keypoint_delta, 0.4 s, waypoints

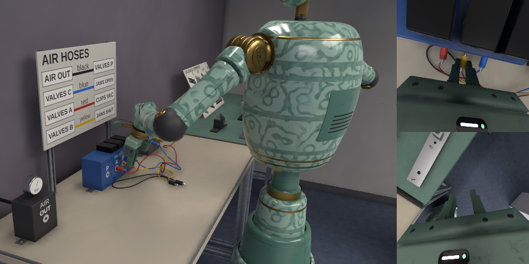R 464 476 1775, -8 94 33, 85 -11 51, 34. L -215 568 1256, -28 96 11, 32 -1 95, 14. Base. Camera 625, 2 32 95, 100 -6 0

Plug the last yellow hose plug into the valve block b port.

R498500500501500501501500501 L495501501495499488503499514 B500500500
